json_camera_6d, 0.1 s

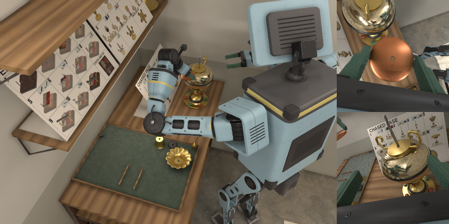R 333 -281 1536, -96 15 22, 9 -59 80, 110. L 98 -194 1393, 48 25 84, 63 56 -53, 72. Base. Camera 1274, -1 -67 -74
{"right": {"position": [0.333, -0.281, 1.536], "rotation": [-0.252, -0.794, -0.554, 0.092, -0.589, 0.803], "gripper": 0.110}, "left": {"position": [0.098, -0.194, 1.393], "rotation": [0.609, -0.786, -0.107, 0.634, 0.564, -0.529], "gripper": 0.072}, "base": [0.000, 0.000, 0.000]}

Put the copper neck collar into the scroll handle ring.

{"right": {"position": [0.333, -0.281, 1.536], "rotation": [-0.251, -0.794, -0.554, 0.091, -0.589, 0.803], "gripper": 0.110}, "left": {"position": [0.118, -0.231, 1.402], "rotation": [0.616, -0.779, -0.114, 0.626, 0.573, -0.529], "gripper": 0.062}, "base": [0.000, 0.000, 0.000]}
